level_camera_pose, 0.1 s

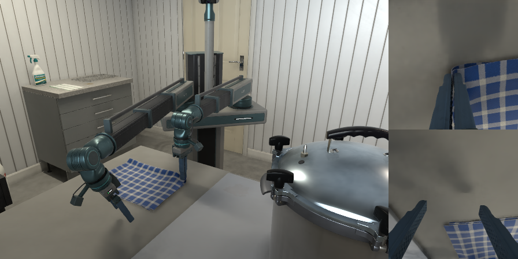R -233 552 732, 29 92 27, -67 -1 74, 80. L -49 571 983, 0 100 -1, -55 0 -84, 2. Camera 597, 0 35 94, 100 1 0
R442638433529592527433499574080 L488643496500600499445500416002

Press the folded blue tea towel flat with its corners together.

L487643495500600499445500416000
